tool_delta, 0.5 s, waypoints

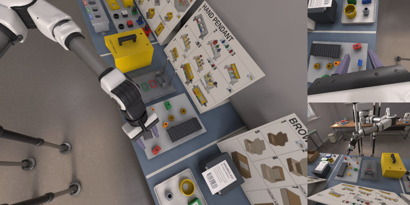R 62 555 95, 39 84 -39, -75 5 -66, 54. Base. Camera 652, 13 91 40, 99 -14 0

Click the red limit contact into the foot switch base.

R508492555500505490500 B500500500
